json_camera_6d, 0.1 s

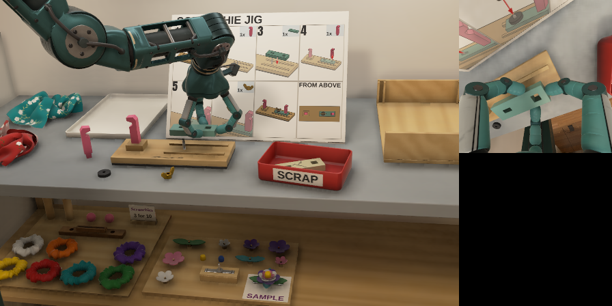R -46 -43 1211, 3 90 44, 33 41 -85, 37, tips 0 -27 136, 23 13 136, -24 14 136. Camera 541, -6 -90 -43
{"arm": {"position": [-0.046, -0.043, 1.211], "rotation": [0.944, -0.171, 0.282, 0.328, 0.408, -0.852], "gripper": 0.037, "thumb": [0.000, -0.027, 0.136], "index": [0.023, 0.013, 0.136], "middle": [-0.024, 0.014, 0.136]}}

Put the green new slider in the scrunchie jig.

{"arm": {"position": [-0.046, -0.038, 1.213], "rotation": [0.944, -0.173, 0.281, 0.328, 0.408, -0.852], "gripper": 0.022, "thumb": [0.000, -0.024, 0.134], "index": [0.023, 0.011, 0.136], "middle": [-0.021, 0.011, 0.135]}}
